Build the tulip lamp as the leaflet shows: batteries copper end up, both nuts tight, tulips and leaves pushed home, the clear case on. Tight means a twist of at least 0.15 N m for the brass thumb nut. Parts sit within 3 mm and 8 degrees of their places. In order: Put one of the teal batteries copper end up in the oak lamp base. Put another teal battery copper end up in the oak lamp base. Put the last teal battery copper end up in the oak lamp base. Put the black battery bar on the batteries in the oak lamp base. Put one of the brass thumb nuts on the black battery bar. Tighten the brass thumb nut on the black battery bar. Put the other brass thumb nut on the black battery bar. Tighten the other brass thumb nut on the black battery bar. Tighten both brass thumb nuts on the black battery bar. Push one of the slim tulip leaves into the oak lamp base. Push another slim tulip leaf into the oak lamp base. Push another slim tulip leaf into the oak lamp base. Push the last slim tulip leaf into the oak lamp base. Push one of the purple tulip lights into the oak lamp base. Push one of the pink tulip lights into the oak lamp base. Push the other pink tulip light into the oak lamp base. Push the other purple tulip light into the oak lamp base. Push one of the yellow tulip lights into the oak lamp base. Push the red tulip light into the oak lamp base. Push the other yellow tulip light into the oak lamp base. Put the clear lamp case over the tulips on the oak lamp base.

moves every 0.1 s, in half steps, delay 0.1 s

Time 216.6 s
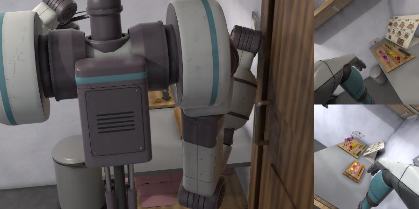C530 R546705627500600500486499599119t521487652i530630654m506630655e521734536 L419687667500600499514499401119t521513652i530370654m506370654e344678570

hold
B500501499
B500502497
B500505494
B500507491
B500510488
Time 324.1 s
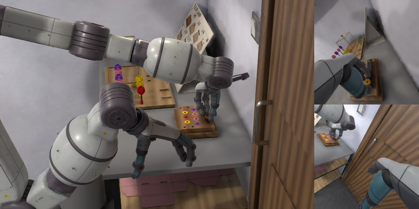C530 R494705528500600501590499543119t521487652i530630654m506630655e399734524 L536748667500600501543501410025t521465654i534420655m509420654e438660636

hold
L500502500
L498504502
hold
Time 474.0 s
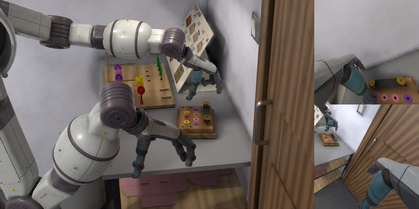C530 R494705528500600501590499543119t521487652i530630654m506630655e403736530 L534740693500600501406500465066t522501655i522384655m508446593e397679709

L473482532502502500500i499510500e471488528
L468480539502504500500t499499498i499510500e465486531
L460486543502506500500t500496500i500511500
L455484550502506498500t499492500i500511500
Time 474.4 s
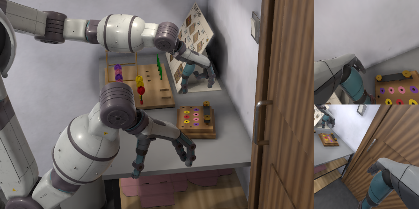C530 R494705528500600501590499543119t521487652i530630654m506630655e403736530 L527736701501600503405502467054t521496653i521397655m508446593e389677716

L453482556504506498500t500490500i500511500
L448486560504506500500t500489500i501511500
L448490562504506500500t500489500i501511500
L452490564504506500500t500489500e447474535
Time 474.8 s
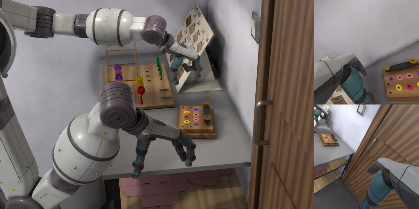C530 R494705528500600501590499543119t521487652i530630654m506630655e403736530 L517733713502600506404504472036t521484653i522410655m508446593e377674723

L454492566504508498500t500490500i500506500
L458492568504508498500t500490500i500505500
L458498568504508498500t500490500
L461496571506508499500t501498499i501505499
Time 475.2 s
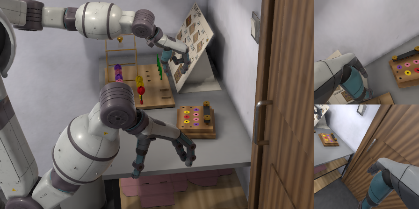C530 R493705528500600501590499543119t521487652i530630654m506630655e403735530 L508731727503599510403506477020t521472653i523417655m508446593e367669730

L461496573506506499500t501489497i502514496m500500497
L465500575504506498500t500499500i500499500m501500500
L469502576504508498500t499498501i499496501m500500501e466476519
L473504576504508498500t499504502i499493502m500500502e472476516
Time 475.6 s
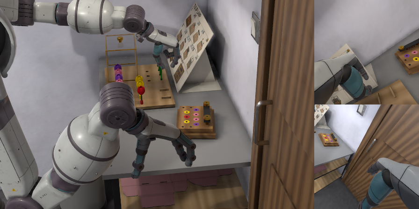C530 R493705528500600501590499543119t521487652i530630654m506630655e403736530 L500731743505599513402507483014t522467653i523420654m509446592e358665734

L475506578504506498500t500493498i501507498m500500498e477480512
L477512576504506498500t500498500i500499500m499500500
L481516575504506498500m500500501
L486520567504506498500m500500501
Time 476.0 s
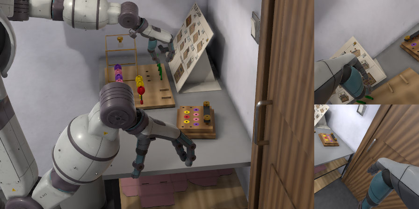C530 R493705528500600501590499543119t521487652i530630654m506630655e403735530 L496733759507598516401509488012t521465653i523420654m508446593e355662735

L491520559
L494526548502502498500
L499530538502502498500
L500532524
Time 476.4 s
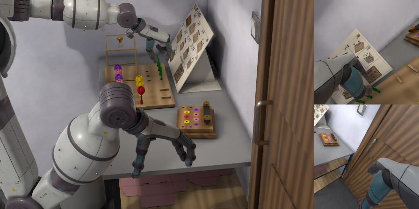C530 R494705528500600501590499543119t521487652i530630654m506630655e403735530 L494738770508598517401510490014t521466653i523418655m509446593e356663735

L501528514502502500500
L499524506
L500518502
L500512500
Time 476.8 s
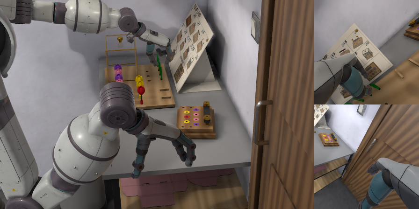C530 R494705528500600501590499543119t521487652i530630654m506630655e403735530 L494744771508598518401510491014t521466653i523418655m509446593e357665734

hold
L500502498
hold
hold
